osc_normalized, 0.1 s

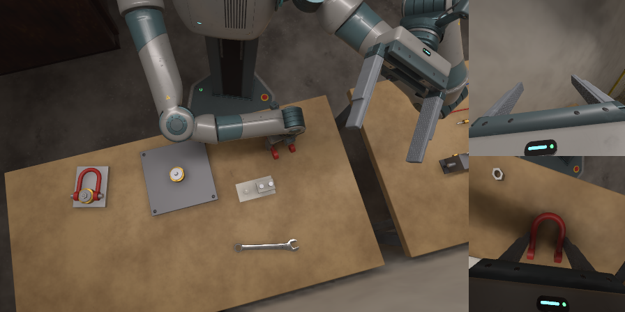R 374 248 873, 0 0 -100, -50 87 0, 85. L 533 343 1518, 97 -23 -7, -19 -90 40, 128. Camera 694 118 1976, -22 -3 -98, -13 99 0

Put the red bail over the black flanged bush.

[0.001, 0.000, 0.065, 0.000, 0.000, 0.000, -0.18, 0.000, 0.000, 0.000, 0.000, 0.000, 0.000, -1.00]
